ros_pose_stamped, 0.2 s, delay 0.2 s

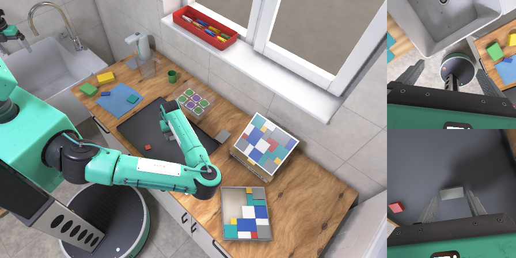R 472 -303 36, 0 0 -100, 76 -65 0, 61. L 348 507 303, 0 0 -100, 59 -80 0, 110. Base. Camera -38 -731 1065, 48 29 -83, 52 -85 0
right_pose: {position: {x: 0.4719, y: -0.3028, z: 0.0356}, orientation: {x: 0.908, y: 0.419, z: 0.000, w: 0.002}}
right_gripper: {position: 0.0605}
left_pose: {position: {x: 0.3481, y: 0.5072, z: 0.3031}, orientation: {x: 0.950, y: 0.313, z: -0.002, w: 0.000}}
left_gripper: {position: 0.1100}
base: {forward: 0.0000, left: 0.0000, turn_left: 0.000}

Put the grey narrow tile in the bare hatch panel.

right_pose: {position: {x: 0.4741, y: -0.3018, z: 0.0283}, orientation: {x: 0.908, y: 0.419, z: -0.001, w: 0.002}}
left_pose: {position: {x: 0.3481, y: 0.5071, z: 0.3031}, orientation: {x: 0.950, y: 0.313, z: -0.002, w: 0.001}}
base: {forward: 0.0000, left: 0.0001, turn_left: 0.000}
